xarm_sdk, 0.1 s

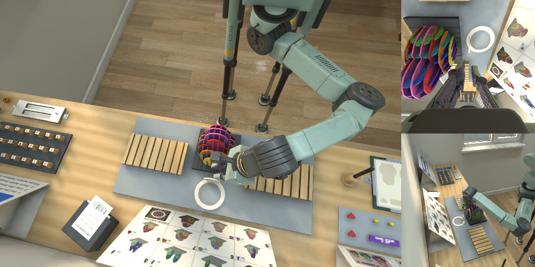R 716 -73 980, 0 -42 -91, 100 1 -1, 14. Camera 870 -55 1650, -36 -14 -92, -22 97 -6
arm.set_servo_cartesian([716.3, -72.5, 980.3, -179.6, 25.1, 91.0])
arm.set_gripper_position(99)

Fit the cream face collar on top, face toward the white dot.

arm.set_servo_cartesian([718.4, -71.8, 942.3, -179.6, 25.8, 90.8])
